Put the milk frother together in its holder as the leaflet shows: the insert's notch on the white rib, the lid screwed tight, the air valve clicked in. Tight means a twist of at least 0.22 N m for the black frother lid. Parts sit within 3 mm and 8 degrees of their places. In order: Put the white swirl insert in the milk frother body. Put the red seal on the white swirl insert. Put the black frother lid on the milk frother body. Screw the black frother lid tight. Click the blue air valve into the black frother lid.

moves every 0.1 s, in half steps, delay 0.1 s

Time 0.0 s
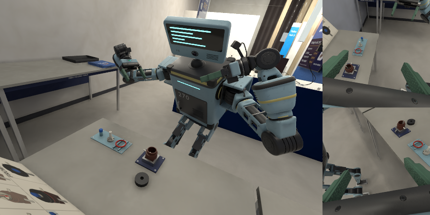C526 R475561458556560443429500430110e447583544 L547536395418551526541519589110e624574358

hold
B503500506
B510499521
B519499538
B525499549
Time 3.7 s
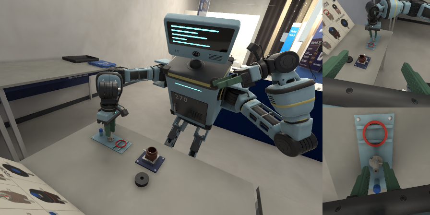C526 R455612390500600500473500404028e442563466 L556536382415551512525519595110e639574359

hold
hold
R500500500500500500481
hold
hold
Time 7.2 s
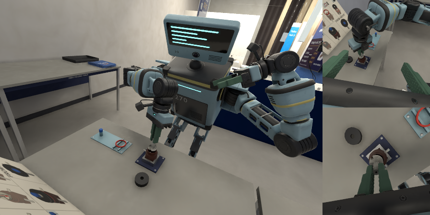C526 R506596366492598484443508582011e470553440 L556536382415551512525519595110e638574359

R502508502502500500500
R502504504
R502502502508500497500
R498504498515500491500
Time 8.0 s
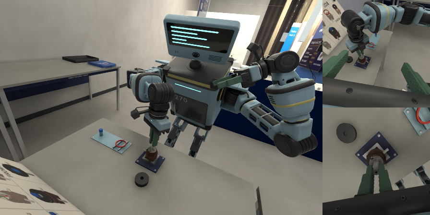C526 R505599365499600499443500582011e475555437 L556536382415551512525519595110e638574359

R500526500
R500524500
R500518500
R500512500
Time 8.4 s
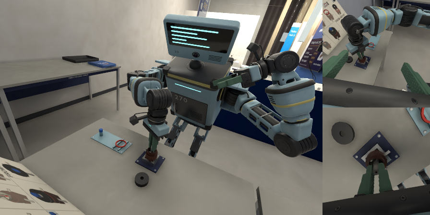C526 R505604365500600500443500582011e476557436 L556536382415551512525519595110e638574359

R500508500
hold
hold
R500500500500500500508 L500500500500500500460
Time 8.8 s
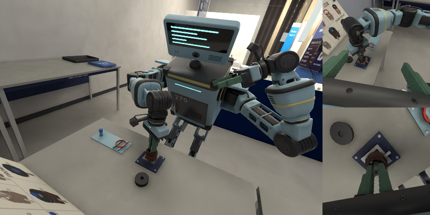C526 R505605365499600499443500582011e476558436 L556536382415551512525519595110e638574359

L500500500500500500460
L500500500500500500460
L500500500500500500460
L500500500500500500460
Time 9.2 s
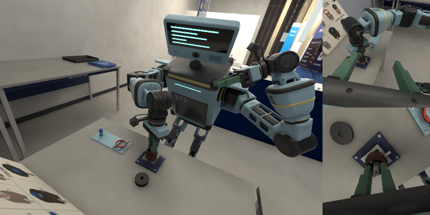C526 R505605365499600499443500582019e476558436 L556536382415551512525519595066e638574359

L500500500500500500460
hold
hold
R498496500 L496502502
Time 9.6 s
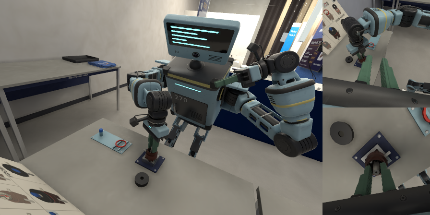C526 R505605365499600499443500582019e476558436 L556536382415551512525519595018e638574359

R498480500 L475516506500496498500
R494462503500498500500 L449532509501492494500
R476456516498494502500 L422554513503478484500
R451458532492488503500 L407572512504462474500
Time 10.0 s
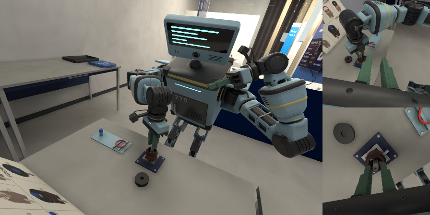C526 R504600366499600499442500582019e476556437 L549541383416554508521518596018e635574358

R425460547483476509500 L401580511507452468500
R404460558477466512500 L403584509509448465500e371466488
R398460563473462514500 L405586507511448467500e365478500
R398464565473462514500 L405586507513452473500e393468506
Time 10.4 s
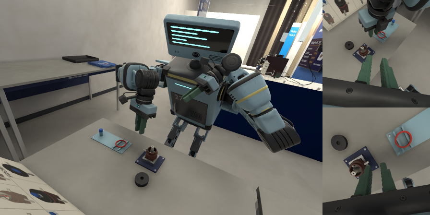C526 R487591376494599485427506568019e458552449 L528558386433573485490511599018e614567355

R397466567473460514500 L403586505512460483500e423464509
R395468567473460514500 L401586501509470495500e430496514
R396468565473460514500 L400586499503484506500e438532516
R396472565473460514500 L398588499501494514500
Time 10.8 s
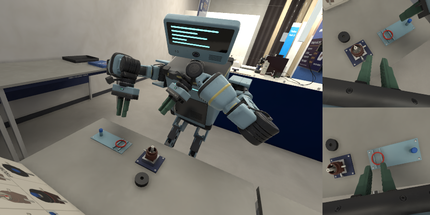C526 R465584391492592462410509542019e438553475 L507577387446580475466506594018e594562357

R400470565471460513500 L398584497498500522500
R399472569471462513500 L398584495498504524500
R399474569473462514500 L403584489498502522500
R404478564477466514500 L411582486499500516500
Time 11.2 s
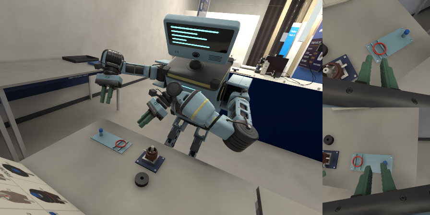C526 R443577405497581441401505512019e429558505 L485595387435571475465502594018e585575361

R421486551483476509500 L435570488499500510500
R442492539492488503500e507496557 L461552490
R472496522498496502500e504496526 L483528492
Re501498510 L494510497500500502500
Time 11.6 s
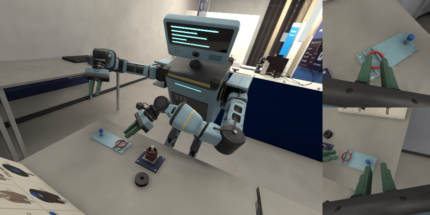C526 R428574416502574433400500497019e430560525 L473608385431567474465500594018e579584366

R500502500500500500500
hold
hold
L490502495500500500497
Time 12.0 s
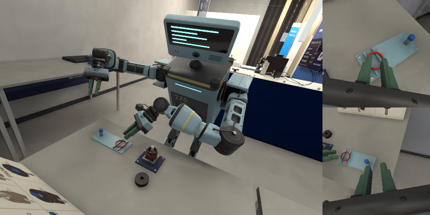C526 R427574416502574433400500497019e430560526 L472609385430567474465500594018e579586367

L481506492
L474522494
L476538496e487510511
L486540497
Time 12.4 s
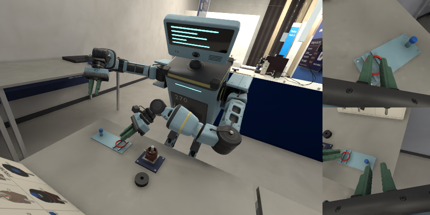C526 R427575416502574433400500497019e430560526 L468612384430567474465500594015e577586368

L496532498
L500518500
hold
L500500500
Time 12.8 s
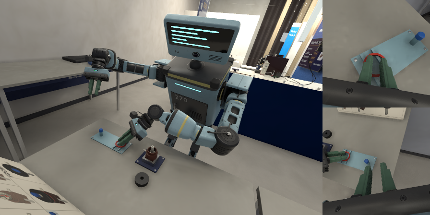C526 R428575416502574433400500497019e430560526 L467618384430567474465500594015e577589369

hold
L500500498500500500509
hold
L500500500
hold
L502496500
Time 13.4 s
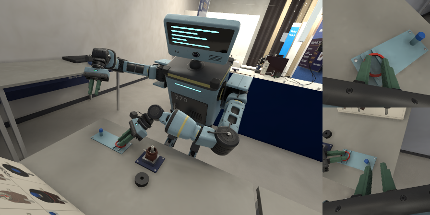C526 R428575416502574433400500497019e430560526 L467618383430567474465500594022e577589369

L506474497500500498500
L519450490500500496500
L548434476503500490500
L578430461507500487500
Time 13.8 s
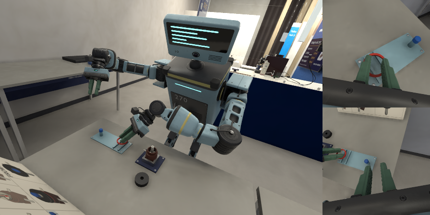C526 R427575416502574433400500497019e430560526 L470611382432569474465500594022e577586368

R502500498 L597434451507500485500
L607444446508500483500e582452461
L605462447506500482500e583460469
L593482452505500484500e578476479
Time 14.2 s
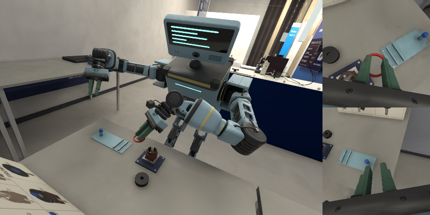C526 R428575416502574433400500497019e430560526 L491597371440577478465500594022e592576359

L561508467505500490500
L532522481
L511520493
L502508498
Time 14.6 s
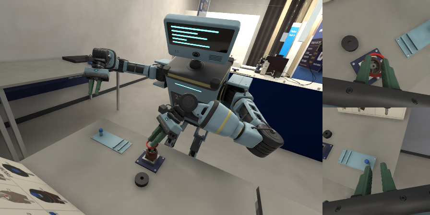C526 R428575416502574433400500497019e430560526 L503599365445581480465500594022e604574356

hold
hold
L500508500
L500518498500500498500
L500524498
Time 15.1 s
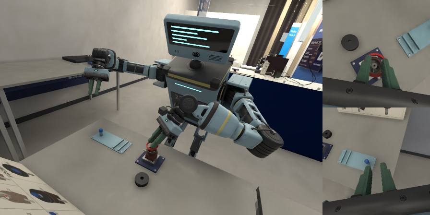C526 R428575416502574433400500497019e430560526 L503601365445581479465500594022e605575356

L500522500
L500518500
L500512500
L504508500498500502500
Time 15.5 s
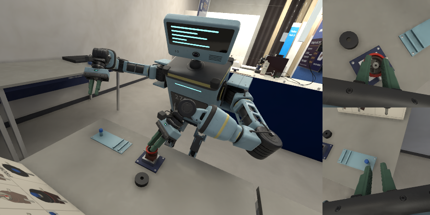C526 R428575416502574433400500497019e430560526 L503605365445581480465500594022e605577357

L506506503497500506500
L506504503495500516500
L504502502492500523500
L502502500490500523500
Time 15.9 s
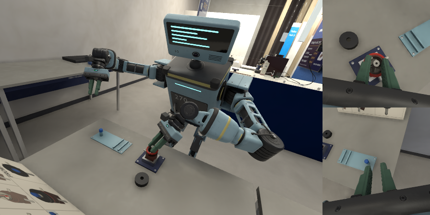C526 R428575416502574433400500497019e430560526 L503606365439576477465500594022e608580357

L502502500492500517500
L502502500497500510500
hold
hold
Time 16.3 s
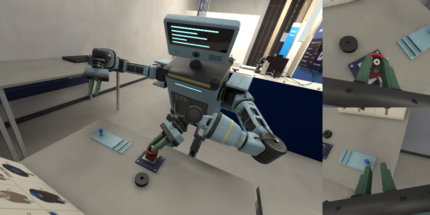C526 R428575416502574433400500497019e430560526 L504606365430567474465500594022e614584358

L500502500500500498493
hold
hold
hold
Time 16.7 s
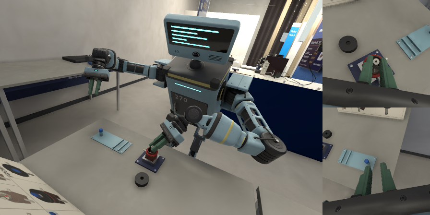C526 R428575416502574433400500497019e430560526 L503606365431567474465500594015e614584358

hold
L500496498
L500492498
L500492500498500500503
hold
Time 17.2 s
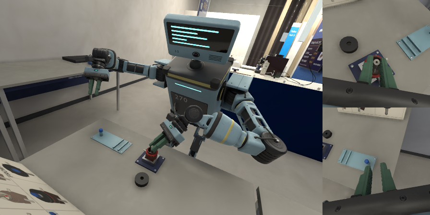C526 R428575416502574433400500497019e430560526 L504605365431567474465500594015e614584358

L500498500500500500500
hold
hold
hold
L500480500500502500540
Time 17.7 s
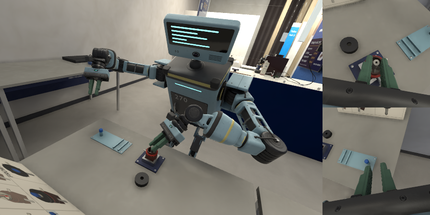C526 R428575416502574433400500497019e430560526 L504604365431567474465501594018e614583358

L498462496500504500540
L496462482500510502540e507472493
L491478465500518502540
L487500443500530504529
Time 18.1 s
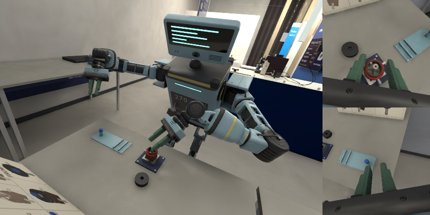C526 R428575416502574433400500497019e430560526 L503599363430567476468500595049e614580357

L483522426499538506500
L485538424499540506500e510502501
L486544430499538506500e496504502
L491542447499528506500
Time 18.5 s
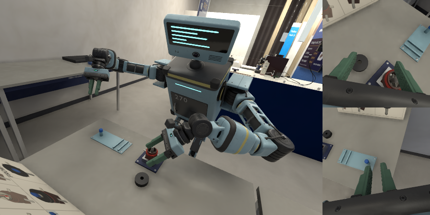C526 R428575416502574433400500497019e430560526 L500603349424565495494500600078e617579357

L493542467500518504500
L497528486498510502500
L498512496
hold
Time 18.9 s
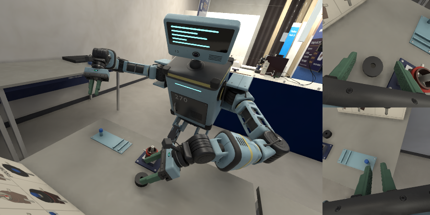C526 R428575416502574433400500497019e430559526 L498611342422563508509500600078e615582357

hold
L492524499500488498500
L486544499500476498500
L488550501500480500500
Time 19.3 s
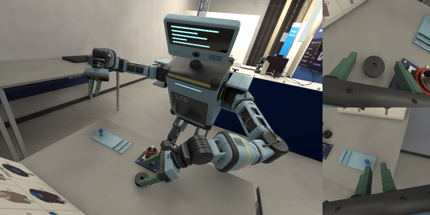C526 R428575416502574433400500497019e430559526 L497614341423563503504500600078e614583358

L496540500500490502500
L500524500
hold
hold
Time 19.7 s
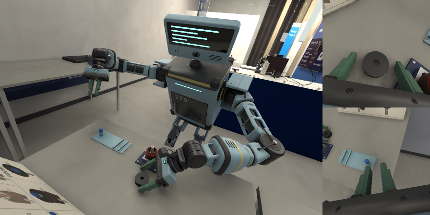C526 R428575416502574433400500497019e430559526 L496621341422563497496500600078e614586359

hold
L500500500500500500465
hold
hold
hold
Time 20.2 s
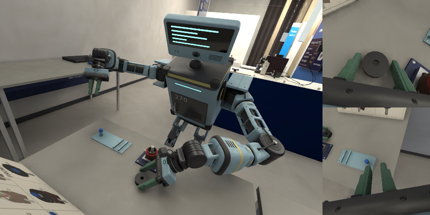C526 R428575416502574433400500497019e430559526 L496621341422563497496500600061e614586359

hold
hold
L500484502500498498500
L502460504500492496490
L506434521503482490500e499474492
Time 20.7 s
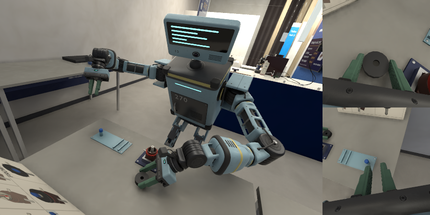C526 R428575416502574433400500497019e430559526 L496620342422563497496500600051e614586359

L516416546506470482500e489470491
L522414568506460478500
L525420583506458476500
L523446580506462478500
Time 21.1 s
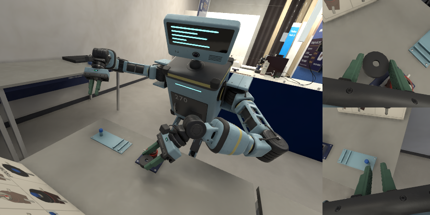C526 R428575416502574433400500497019e430560526 L499604350432571484475499597051e612579357

L518478566505472484500
L512510543503482490500
L506534523503492494500
L503536508
